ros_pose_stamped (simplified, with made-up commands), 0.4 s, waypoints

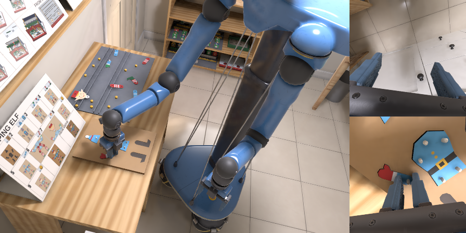R 629 -103 25, 1 0 -100, -98 -19 -1, 19. L 407 303 53, 3 1 -100, -26 97 0, 94. Base. Camera 964 578 1120, -47 -49 -74, -80 58 13
right_pose: {position: {x: 0.6293, y: -0.1031, z: 0.0254}, orientation: {x: -0.771, y: 0.637, z: -0.003, w: 0.001}}
right_gripper: {position: 0.0194}
left_pose: {position: {x: 0.4072, y: 0.3030, z: 0.0527}, orientation: {x: -0.131, y: 0.991, z: 0.001, w: 0.014}}
left_gripper: {position: 0.0940}
base: {forward: 0.0000, left: 0.0000, turn_left: 0.000}

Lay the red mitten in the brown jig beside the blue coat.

right_pose: {position: {x: 0.6284, y: -0.1037, z: 0.0301}, orientation: {x: -0.773, y: 0.634, z: 0.001, w: 0.001}}
right_gripper: {position: 0.0197}
left_pose: {position: {x: 0.4074, y: 0.3028, z: 0.0529}, orientation: {x: -0.131, y: 0.991, z: 0.002, w: 0.014}}
base: {forward: -0.0003, left: -0.0004, turn_left: 0.000}
